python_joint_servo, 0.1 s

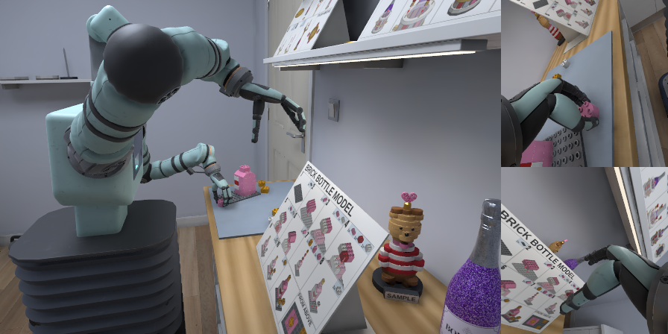R joints 121 87 -81 135 -148 123 -141, 413 -265 383, 16 -27 -95, 93 -27 23, 81, tips 13 -10 103, 18 89 104, 3 89 105. L joints -1 39 -3 130 85 -94 6, 339 236 26, 0 0 -100, -62 78 0, 27, tips 13 -19 104, 18 -58 105, 4 -59 105. Torso joints 273. Base. Camera 228 -883 504, 19 94 -29, 98 -20 -2
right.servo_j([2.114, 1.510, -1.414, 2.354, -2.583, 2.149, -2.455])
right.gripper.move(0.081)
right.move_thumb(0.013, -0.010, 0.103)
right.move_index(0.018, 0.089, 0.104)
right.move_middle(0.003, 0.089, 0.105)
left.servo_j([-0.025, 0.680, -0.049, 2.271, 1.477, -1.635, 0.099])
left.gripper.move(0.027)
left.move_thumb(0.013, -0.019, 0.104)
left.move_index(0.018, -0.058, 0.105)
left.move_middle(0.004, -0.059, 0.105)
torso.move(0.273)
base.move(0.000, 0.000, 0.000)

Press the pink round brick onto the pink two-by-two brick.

right.servo_j([2.112, 1.510, -1.415, 2.355, -2.584, 2.148, -2.454])
left.servo_j([0.011, 0.736, -0.031, 2.318, 1.547, -1.674, 0.186])
left.gripper.move(0.012)
left.move_thumb(0.014, -0.027, 0.103)
left.move_index(0.018, -0.053, 0.104)
left.move_middle(0.004, -0.056, 0.105)
